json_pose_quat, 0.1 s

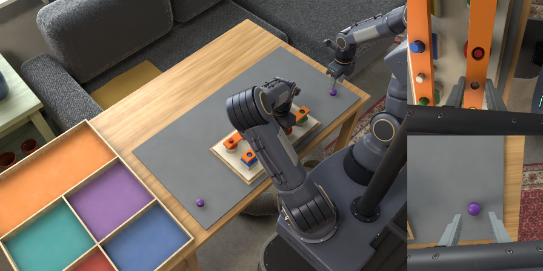R 364 -355 70, 0 0 -100, 0 -100 0, 44. L 355 -8 84, 0 -1 -100, -100 0 0, 32. Base. Camera -159 672 1233, 48 -34 -81, -65 -75 -7
{"right": {"position": [0.364, -0.355, 0.070], "rotation": [0.002, -1.000, 0.000, -0.002], "gripper": 0.044}, "left": {"position": [0.355, -0.008, 0.084], "rotation": [0.003, 0.708, -0.706, 0.001], "gripper": 0.032}, "base": [0.000, 0.000, 0.000]}

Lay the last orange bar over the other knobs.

{"right": {"position": [0.365, -0.355, 0.070]}, "left": {"position": [0.354, -0.008, 0.079], "gripper": 0.022}}
